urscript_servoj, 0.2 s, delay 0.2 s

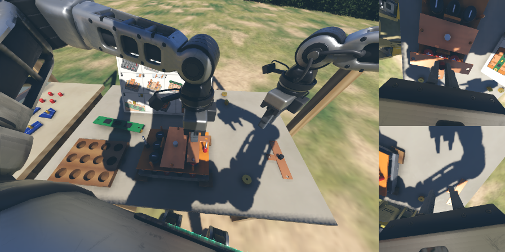R joints 112 35 -114 102 -74 76 12, 440 -140 146, 0 0 -100, 76 -65 0, 34. L joints 106 30 -101 123 100 -80 13, 323 68 147, 0 0 -100, 98 21 0, 15. Torso joints 428. Base. Head 16 50. Camera 114 22 446, 61 18 -77, 28 -96 0
servoj([1.9575, 0.6071, -1.9961, 1.7804, -1.2939, 1.3203, 0.2093]) # right
rq_move(176) # right
servoj([1.8521, 0.5196, -1.7645, 2.1492, 1.7480, -1.3947, 0.2319]) # left
rq_move(220) # left
set_torso([0.428])
set_base([0.000, 0.000, 0.0000])
set_head([0.2878, 0.8795])

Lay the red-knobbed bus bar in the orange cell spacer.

servoj([1.8194, 0.5088, -1.7880, 2.1520, 1.7019, -1.3729, 0.2307]) # left
rq_move(238) # left
set_base([0.000, 0.000, -0.0002])
set_head([0.2868, 0.8777])
